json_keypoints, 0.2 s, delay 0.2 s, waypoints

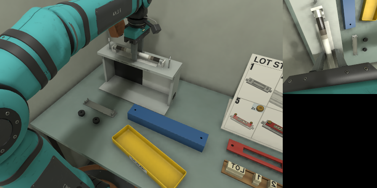R 506 -26 208, 0 0 -100, -99 15 0, 35. Camera -112 -262 627, 68 24 -69, 34 -94 2
{"arm": {"points": [506.4, -25.6, 328.2, 533.3, -30.0, 208.2, 479.2, -21.9, 208.2]}}

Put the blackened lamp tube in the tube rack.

{"arm": {"points": [505.9, -25.8, 328.2, 529.8, -29.4, 208.3, 482.6, -22.6, 208.2]}}
